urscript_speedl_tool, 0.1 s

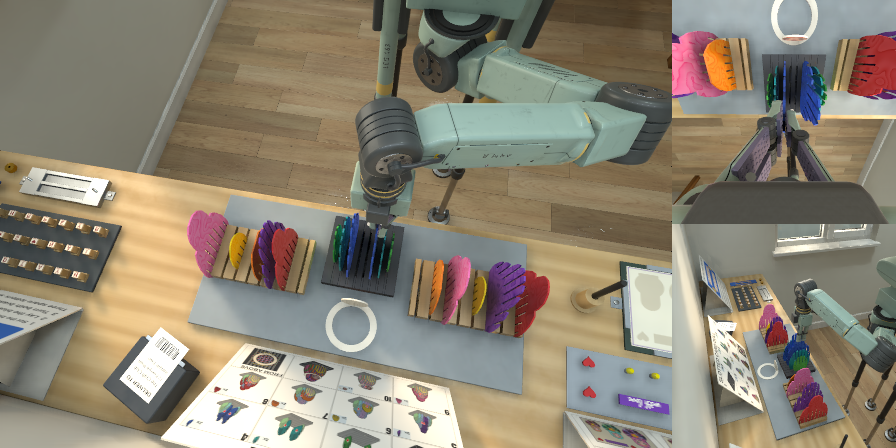R 37 628 260, 0 100 0, -98 0 20, 2. Camera 1650, -5 92 38, 100 6 0

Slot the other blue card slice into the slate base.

speedl(in_tool([0.004, -0.004, 0.023, 0.00, 0.00, 0.00]), a=5)
rq_move(255)
